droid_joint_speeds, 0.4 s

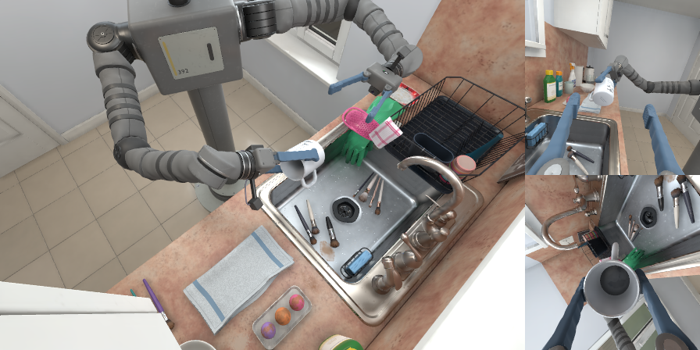R joints 71 2 -48 73 -110 84 44, 567 211 1146, -10 87 -48, -24 -48 -84, 86. L joints 118 102 -117 103 -27 74 -109, 445 399 1186, 42 -91 0, -91 -42 0, 124. Camera 885 35 1745, -45 10 -89, 26 96 -2

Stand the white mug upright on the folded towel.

[0.37, 0.09, -0.35, -0.40, -0.09, 0.31, -0.65, 0.38, 0.00, 0.00, 0.00, 0.00, 0.00, 0.00, 0.00, 0.00]
